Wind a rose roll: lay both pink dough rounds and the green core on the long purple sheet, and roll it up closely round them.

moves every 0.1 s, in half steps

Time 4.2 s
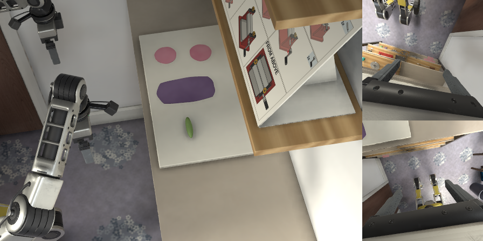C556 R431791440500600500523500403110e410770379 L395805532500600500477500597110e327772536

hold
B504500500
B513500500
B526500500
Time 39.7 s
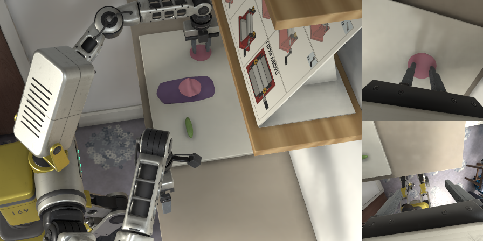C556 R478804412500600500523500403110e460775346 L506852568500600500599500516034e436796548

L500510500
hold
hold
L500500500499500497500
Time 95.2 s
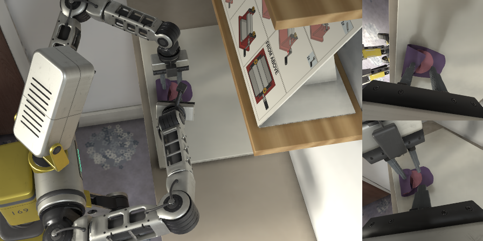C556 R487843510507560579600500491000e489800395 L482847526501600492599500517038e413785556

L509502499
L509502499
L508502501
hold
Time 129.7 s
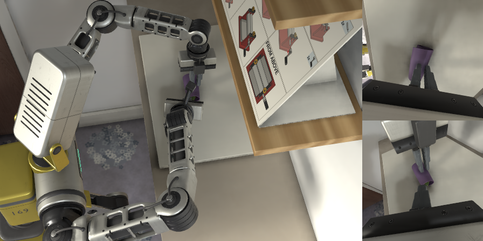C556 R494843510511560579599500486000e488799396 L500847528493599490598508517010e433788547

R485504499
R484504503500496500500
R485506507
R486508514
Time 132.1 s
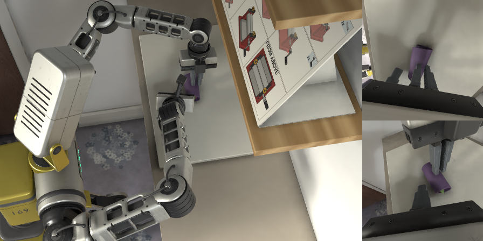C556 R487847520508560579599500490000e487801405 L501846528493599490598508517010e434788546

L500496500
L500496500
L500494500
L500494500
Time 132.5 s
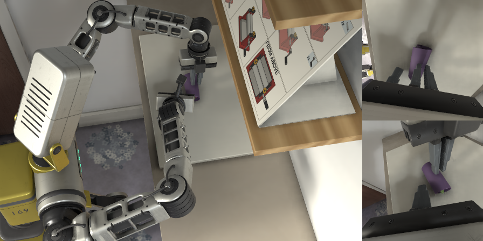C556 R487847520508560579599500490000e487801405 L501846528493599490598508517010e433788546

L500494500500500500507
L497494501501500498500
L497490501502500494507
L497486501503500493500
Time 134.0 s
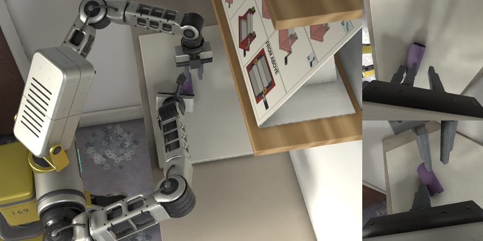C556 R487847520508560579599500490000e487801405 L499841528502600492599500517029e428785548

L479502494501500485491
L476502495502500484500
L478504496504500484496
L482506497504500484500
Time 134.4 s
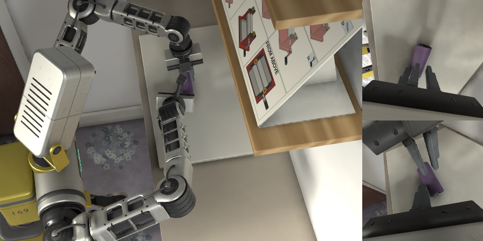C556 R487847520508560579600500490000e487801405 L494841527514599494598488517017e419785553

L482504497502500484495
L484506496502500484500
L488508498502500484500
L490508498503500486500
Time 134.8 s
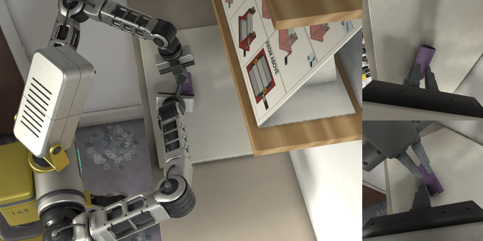C556 R487847520508560579600500490000e487801405 L491843527526597495596475516012e412787557

L490510498503500486500
L492512499503500486500
L496512500500500487503
L498510499501500492500
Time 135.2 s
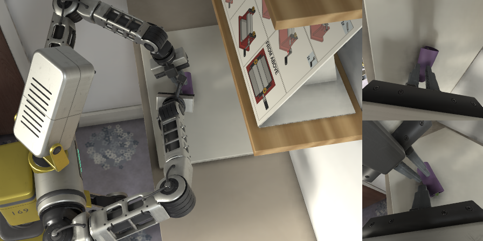C556 R487847520508560579600500490000e487801405 L490845527535594497593466516015e406789560

L498510499501500498495
L500508500500500500500
L500508500
L501508498
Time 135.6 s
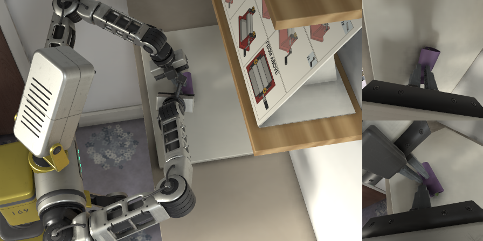C556 R487847520508560579599500490000e487801405 L490847527535594497593466516010e406790560

L503508499
L502508501e505508504
L502506501
L506504502500500506500
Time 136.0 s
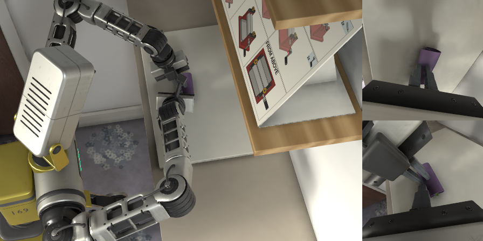C556 R487847520508560579600500490000e487800406 L490848527535594497593466516010e407791561

L510500502498500512500
R501500498 L512498502496500516500
R501500498500498500500 L512498502496500516500
L512500502497500514500
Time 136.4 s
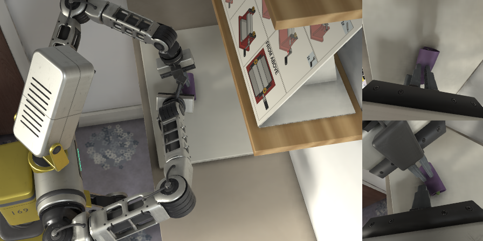C556 R487847520507560580600500491000e487801405 L493847527524597495596477517010e412789558

R503500499500500500500 L512500502498500512500
R502500501500502500500 L512500502500500513500
L512502502500500513500
R502500501500502500500 L512502502498500512500
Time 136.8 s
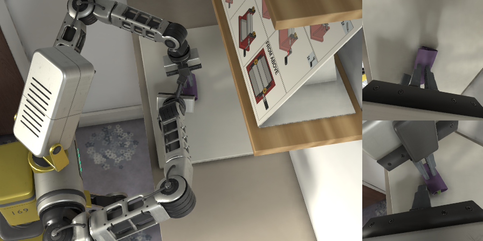C556 R488847520508560579599500490000e487801405 L495847527515599494598486517010e418787555

R504500501 L510502502498500512500
R504502501500502500500 L510500502498500510500
L511500500498500510500
R502500501 L511500500498500510500
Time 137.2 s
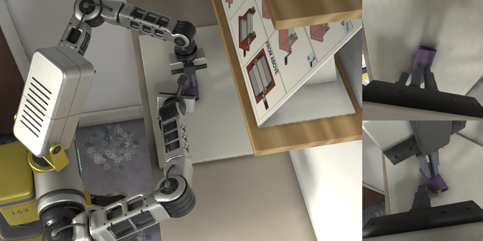C556 R488848520509560579599500489000e487801405 L497847528507599492598494517010e423787552

R504500501500502500500 L510500502499500508500
R504500501 L508502501499500508500
R504500501 L509502504497500507500
R504498500 L510502502497500507500
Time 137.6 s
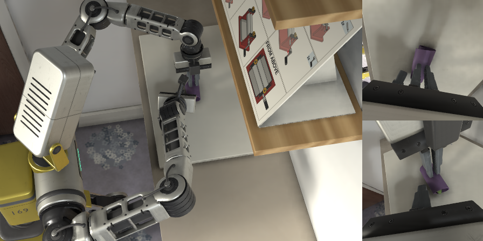C556 R489847520510560579599500488000e487800406 L499847528501600491599500517010e428787550

R506500500500502500500 L507502503499500508500
R506500502 L508500501500500506500
R506500502 L508502501500500506500
R506500502500502500500 L507502503500500506500
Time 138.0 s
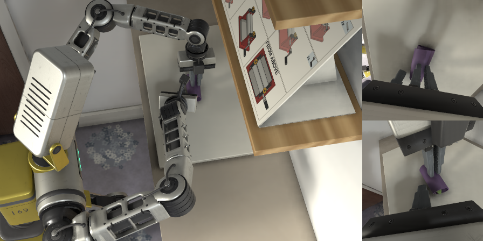C556 R490847520511560579599500487000e487801406 L501847528496599490598506517010e432788548

R507500503 L507500503
R507500503 L506502502499500504500
R507502503 L504502500499500504500
hold
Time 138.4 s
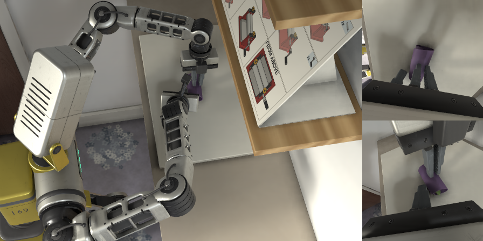C556 R492848521511560579599500486000e487801406 L502847528493599490598509517010e434788546

hold
R500500500500502500500
L502502501
hold
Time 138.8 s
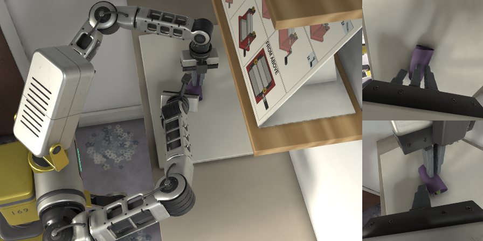C556 R492848521512560579599500485000e487801407 L502847528493599490598509517010e435788546

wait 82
L500500500
hold
hold
L500498500
hold
L500498500
L500498500
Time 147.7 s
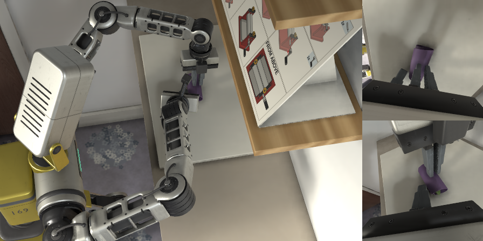C556 R492848521512560579599500485000e487801407 L502847528493599490598509517010e435788546

hold
hold
L500498500
hold
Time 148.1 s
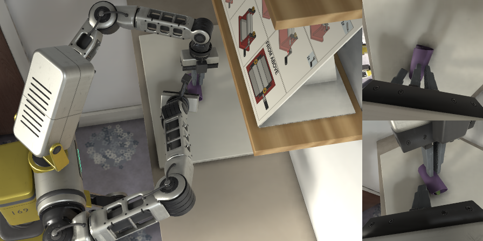C556 R492848521512560579599500485000e487801407 L502846528493599490598508517010e435788546

L499498502
hold
L500498500
hold
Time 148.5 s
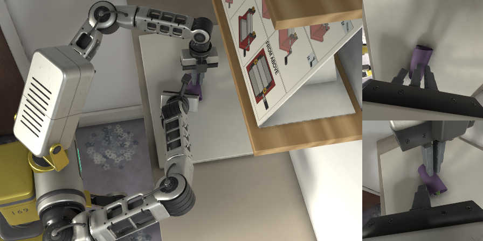C556 R492848521512560579599500485000e487801407 L502846529493599490598508517010e434788546

L500498500
hold
L502498501
L502498501
hold
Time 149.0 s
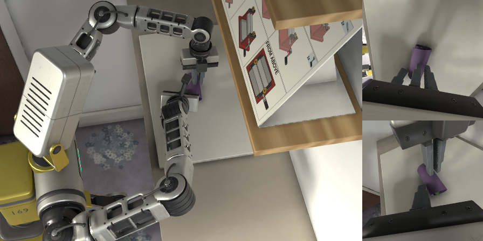C556 R492848521512560579599500485000e487801407 L502846529493599490598508517010e435788546

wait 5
L500498500
hold
hold
hold
L500498500
hold
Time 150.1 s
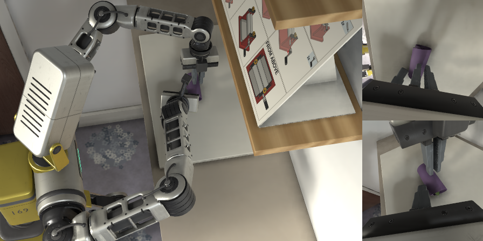C556 R492848521512560579599500485000e487801407 L502845529493599490598508517010e435788545

L500496500
hold
L500498500
L500498500502500501504
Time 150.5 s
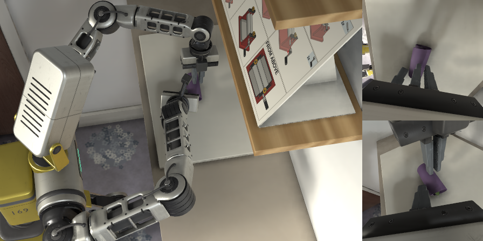C556 R492848521512560579599500485000e487801407 L502845529493599490598508517010e434788545

L500496500
L500496500500500500500
L500496500499500497500
L500496500
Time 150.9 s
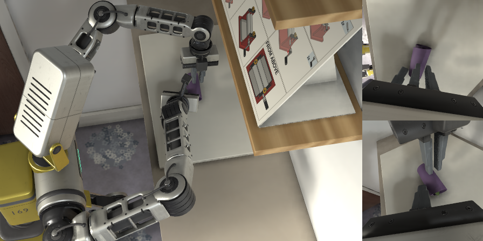C556 R492848521512560579599500485000e487801407 L502844529494599490598508517014e434787545

L500494500501500498500
L500494500
L500492500501500498500
L500492500
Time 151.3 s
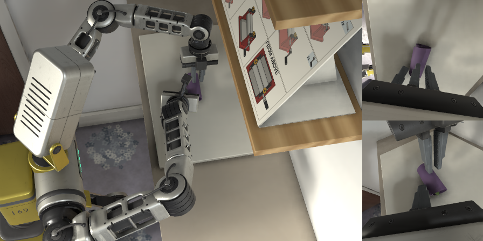C556 R492848521512560579599500485000e487801407 L502843529495599490598507517014e434787545

L500492500501500498500
L500494500501500498500
hold
hold
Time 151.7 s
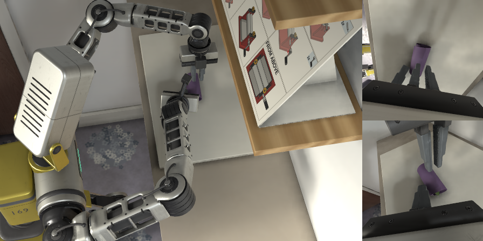C556 R492848521512560579599500485000e487801407 L502841529496600491598505517014e433786545

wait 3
R498500499
R496500499
R497498497
R497498497
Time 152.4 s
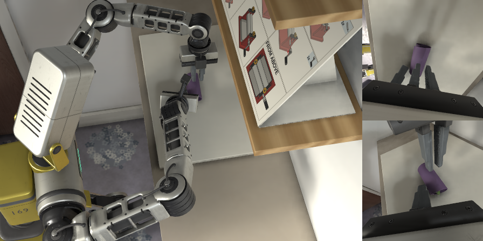C556 R491847520512560579599500485000e487801406 L502841529496600491598505517014e433786546

R496500499
R496500500
R496500499
R496500499
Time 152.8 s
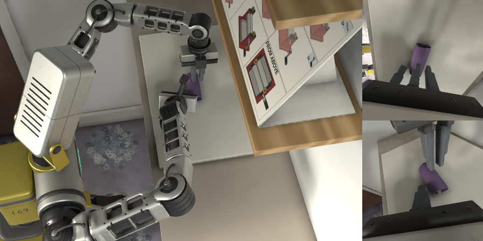C556 R490847520512560579599500485000e487800406 L502841529496599491598506517014e433786545

R496500499
R496500499
R496500499
hold
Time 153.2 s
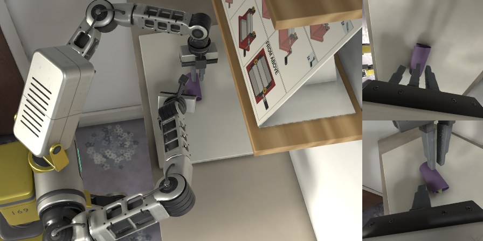C556 R490847520512560579599500485000e486800406 L502841529496600491598505517014e433786545

R498500499
hold
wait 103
R498488489 L497488501500500500504
R498478478 L495476502501500498508
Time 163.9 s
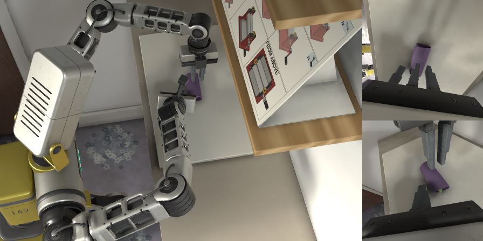C556 R489847519512560579599500485000e487799405 L502841529496599491598506517018e433786545

R498472471 L494470504
R496474471 L493472508499500497503
R494474470 L493474508
R493474467500500500514 L493474508501500498508
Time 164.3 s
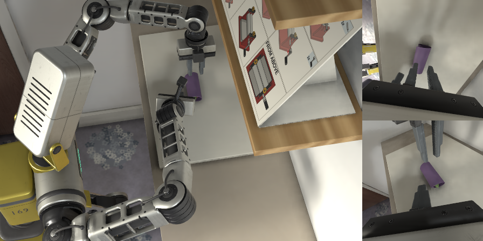C556 R488841513512560579599500485000e487796398 L500835530498600490598504517025e430784546

R493474467499500502511 L491476507
R491476467497500501521 L488478508500500500509
R491478467e492476469 L486478510
R492476465497500501510 L485476511501500498508
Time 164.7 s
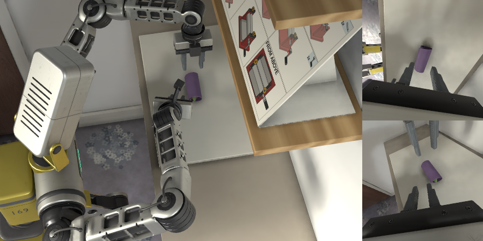C556 R487836506512561578599500485023e486791391 L498830532498600491599503517042e428782547

R493476461496502500500 L485476511
R493476461496502500512 L482478513501500498508
R493476461 L480480514
R494476459497500501511 L478480513500500500508
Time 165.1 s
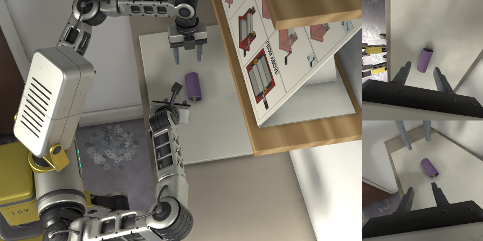C556 R485830497512563577599500484045e484788384 L494825535500600491599502517058e424781548

R493476457496500500500 L478480513
R491476456496502500511 L475482514500500500508
R489478455 L472482517501500498500
R489478455497500501512 L470482517501500498508
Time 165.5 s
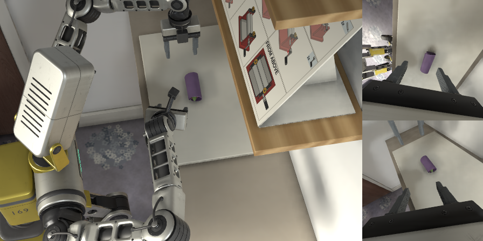C556 R483825488513564575599500483067e483786375 L489821538500600491599501517074e419781551

R492480454497500501500 L470480517
R492478452496502500511 L470482517500500500508
R494478449e481492452 L468484518
R493478450 L468486516
